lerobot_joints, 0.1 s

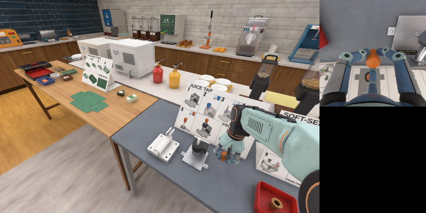R joints -31 35 73 -6 64 -36, 498 298 75, 0 0 -100, 36 93 0, 19, tips 0 -16 146, 15 9 146, -16 9 146. Torso joints 208. Base. Camera 39 271 622, 58 56 -59, 69 -72 0
{"j1.pos": -30.5, "j2.pos": 34.9, "j3.pos": 72.5, "j4.pos": -5.7, "j5.pos": 63.9, "j6.pos": -36.3, "grip.pos": 13, "thumb_x.pos": 0.0, "thumb_y.pos": -16.0, "thumb_z.pos": 146.4, "index_x.pos": 14.9, "index_y.pos": 9.0, "index_z.pos": 146.3, "middle_x.pos": -16.2, "middle_y.pos": 9.1, "middle_z.pos": 146.5, "t1.pos": 207.7, "forward.pos": 0.0, "left.pos": 0.0, "turn_left.pos": 0.0}

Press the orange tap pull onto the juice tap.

{"j1.pos": -31.1, "j2.pos": 32.8, "j3.pos": 68.6, "j4.pos": -5.5, "j5.pos": 70.0, "j6.pos": -36.4, "grip.pos": 3, "thumb_x.pos": 0.0, "thumb_y.pos": -8.2, "thumb_z.pos": 143.2, "index_x.pos": 5.3, "index_y.pos": 3.4, "index_z.pos": 141.4, "middle_x.pos": -4.7, "middle_y.pos": 3.1, "middle_z.pos": 141.0, "t1.pos": 207.7, "forward.pos": 0.1, "left.pos": 0.1, "turn_left.pos": 0.0}
